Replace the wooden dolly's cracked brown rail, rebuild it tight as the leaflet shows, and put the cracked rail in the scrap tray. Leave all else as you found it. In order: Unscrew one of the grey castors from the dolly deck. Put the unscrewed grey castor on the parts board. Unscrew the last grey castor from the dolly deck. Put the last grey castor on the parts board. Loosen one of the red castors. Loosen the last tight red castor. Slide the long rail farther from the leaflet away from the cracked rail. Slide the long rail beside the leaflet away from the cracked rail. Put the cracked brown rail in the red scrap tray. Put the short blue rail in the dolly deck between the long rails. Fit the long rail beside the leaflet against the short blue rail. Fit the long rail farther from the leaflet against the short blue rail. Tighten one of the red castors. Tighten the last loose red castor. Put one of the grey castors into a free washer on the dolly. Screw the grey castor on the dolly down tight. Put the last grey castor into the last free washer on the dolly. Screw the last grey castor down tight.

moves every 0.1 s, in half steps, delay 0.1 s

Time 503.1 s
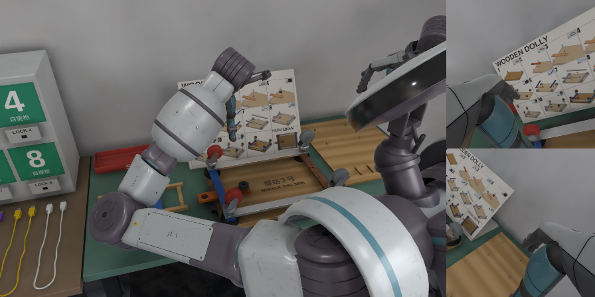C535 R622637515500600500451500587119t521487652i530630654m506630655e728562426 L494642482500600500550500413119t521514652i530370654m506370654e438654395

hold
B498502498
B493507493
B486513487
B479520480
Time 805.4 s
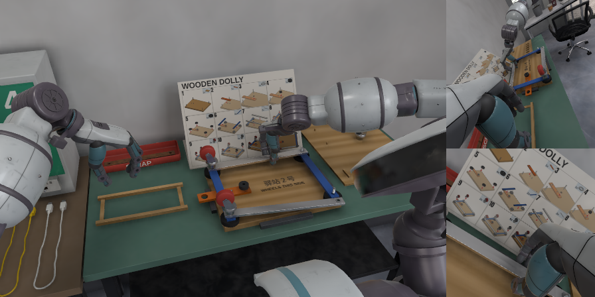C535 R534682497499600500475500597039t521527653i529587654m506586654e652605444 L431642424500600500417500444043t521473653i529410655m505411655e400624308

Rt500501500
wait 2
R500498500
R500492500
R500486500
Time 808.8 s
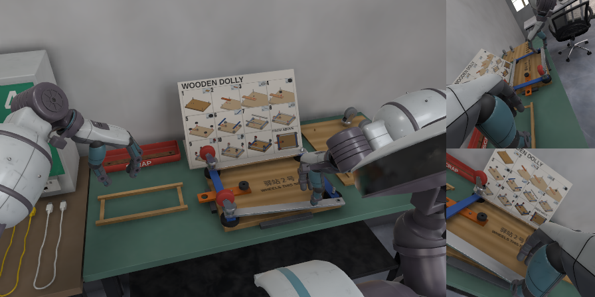C535 R556675439499600500484500599041t521527653i529588654m506589654e672597435 L431642424500600500417500444043t521473653i529410655m505411655e400624308

hold
hold
R500508500
R501516503
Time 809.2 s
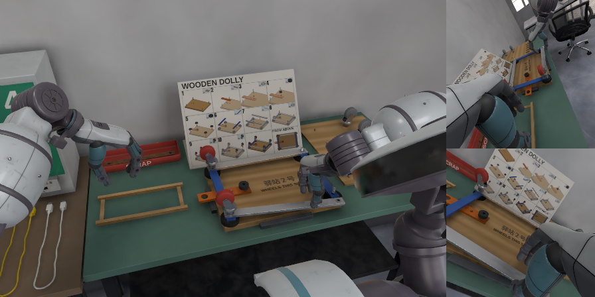C535 R556675439499600500484500599041t521527653i529588654m506589654e672597435 L431642424500600500417500444043t521473653i529410655m505411655e400624308

R501520503e499506502
R500518500499500502500
R498518499
R500518500499502502500
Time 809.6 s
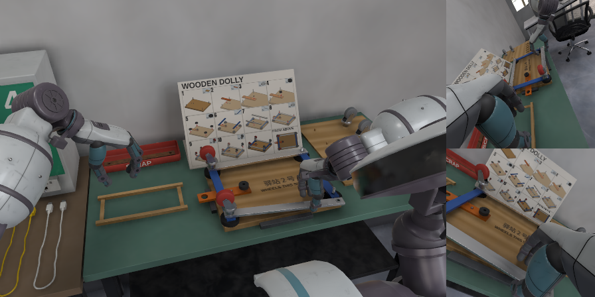C535 R556679439499600500484500599041t521527653i529588654m506589654e672599436 L431642424500600500417500444043t521473653i529410655m505411655e400624308

R502520501499502502500
R500518500501500503500
R499510502
hold
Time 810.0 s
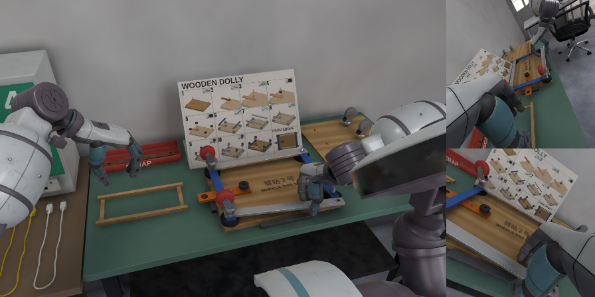C535 R556683439497600500485500599041t521527653i529588654m506589654e672602436 L431642424500600500417500444043t521473653i529410655m505411655e399624308

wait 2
Rt500502500i500497500m500497500
Rt500504500i500496500m500495500
Ri500496500
Rt500503500i500496500m500495500
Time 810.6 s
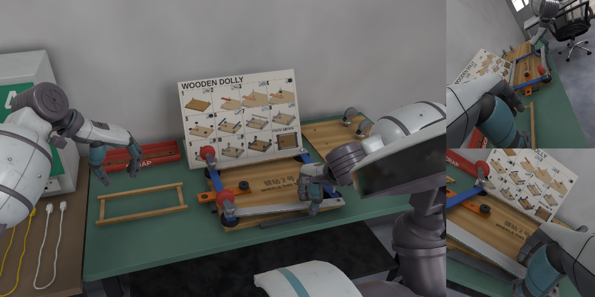C535 R556683439497600500485499599035t521530653i529585654m506585654e672602436 L431642424500600500417500444043t521473653i529410655m505411655e399624308

Rt500503500i500496500m500495500
Ri500496500m500495500
Rt500503500i500496500m500495500
Rt500503500i501496500m500495500
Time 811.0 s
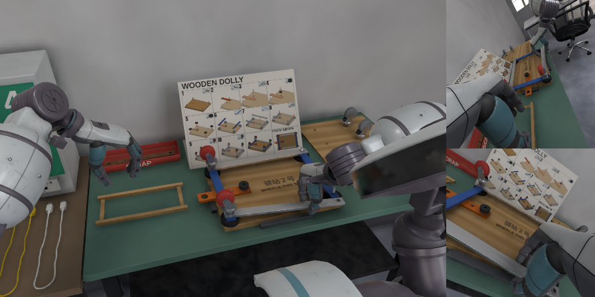C535 R556683439497600500485499599028t521532653i529581654m506580654e672602436 L431642424500600500417500444043t521473653i529410655m505411655e399624308

Rt500503500i501495500m499500500
Rt500503500i500495500m500501500
Rt500499500i499500500m500499500
Rt501509498i499494498m501495499
